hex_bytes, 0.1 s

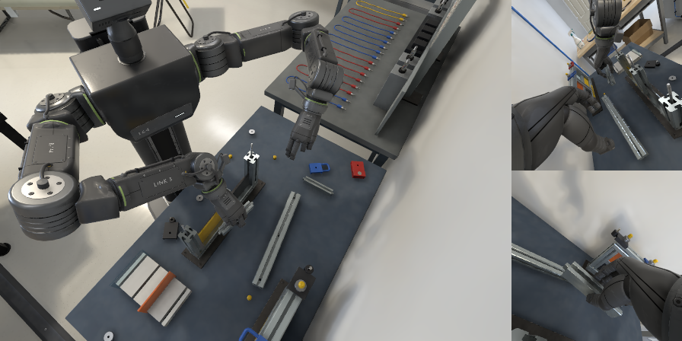R -41 728 282, 0 100 -1, 74 -1 -67, 18, tips 13 31 105, 20 61 108, 2 61 108, -8 34 56, -18 33 50. L 129 622 450, 0 100 0, 43 0 91, 54, tips 13 -6 105, 20 -73 105, 6 -73 105, -9 -34 55, -18 -33 50. Base. Camera 965, 2 86 51, 100 -2 0

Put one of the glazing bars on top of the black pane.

92D7827E07F9807785F63800800800800800800800800800800800800800800800800800800800800800532800800800800800800800800800800800800800800800800800800
